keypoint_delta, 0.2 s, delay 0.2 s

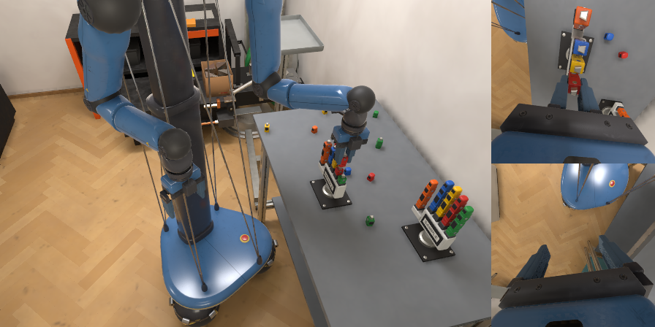R -162 781 604, 0 100 0, 73 0 68, 94. L 313 776 777, 0 100 0, 98 0 21, 23. Base. Camera 1770, 1 72 70, 100 -1 0

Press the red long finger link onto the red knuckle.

R500500500 L500515503479499494523499504
